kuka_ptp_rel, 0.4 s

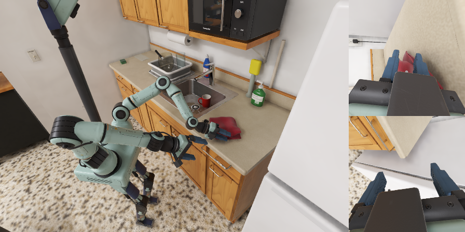R joints 25 8 35 122 -127 3 8, 478 -110 1070, 75 34 -57, 52 24 82, 94. L joints 20 52 36 99 22 -44 -150, 634 116 933, 92 -5 -39, -39 -2 -92, 32. Torso joints 337. Camera 510 -637 1706, -18 76 -63, 98 15 -10

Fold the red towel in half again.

R: PTP_REL {A1 -0.10, A2 -0.02, A3 -0.09, A4 0.00, A5 0.06, A6 0.00, A7 -0.05}
L: PTP_REL {A1 -5.40, A2 0.31, A3 -1.01, A4 -1.97, A5 6.18, A6 -1.46, A7 -1.30}
